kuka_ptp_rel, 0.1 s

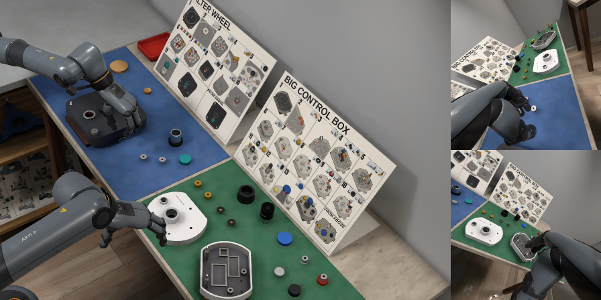R joints 76 120 -63 120 -78 60 -156, 465 -317 1073, 0 0 -100, 100 0 0, 96, tips 17 -13 122, 29 106 123, 6 107 125, -18 107 121. L joints 43 66 -34 125 72 -69 19, 548 132 961, 0 -1 -100, -74 67 0, 26, tips 17 -26 124, 25 -68 124, 6 -69 124, -13 -40 66. Torso joints 579. Base. Camera 291 -1117 2180, 30 64 -71, 93 -35 8

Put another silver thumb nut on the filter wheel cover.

L: PTP_REL {A1 1.92, A2 -2.50, A3 -1.91, A4 -2.29, A5 -2.31, A6 -0.45, A7 1.54}
L: GRIP(26.7)
L: SET_thumb({thumb_x 0.1, thumb_y 2.2, thumb_z 0.1})
L: SET_index({index_x 0.0, index_y 0.4, index_z 1.0})
L: SET_middle({middle_x 0.0, middle_y -1.0, middle_z 1.0})
